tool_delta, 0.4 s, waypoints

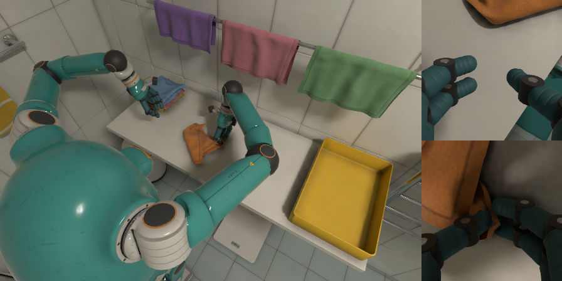R 22 789 610, -18 97 -18, 55 25 80, 0, tips 0 -7 142, 12 9 144, -12 8 144. L -225 667 666, 40 91 -4, -1 -4 -100, 27, tips 0 23 146, 12 -22 147, -12 -22 147. Base. Camera 1667, -2 79 61, 100 2 0

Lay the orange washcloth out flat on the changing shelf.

R500498500t500506497i500494498m500495498 L500500500500500500501t500501499i500499499m500500501
